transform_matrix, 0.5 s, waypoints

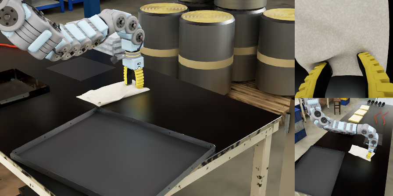R 711 84 9, 1 2 -100, 5 100 2, 52. Camera -416 -1233 729, 62 67 -41, 73 -68 -2
matrix: -0.999 0.050 0.012 0.711 0.050 0.999 0.019 0.084 -0.011 0.020 -1.000 0.009; gripper: 0.052

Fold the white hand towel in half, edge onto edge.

matrix: -1.000 -0.026 0.005 0.701 -0.026 1.000 0.002 0.088 -0.005 0.002 -1.000 0.043
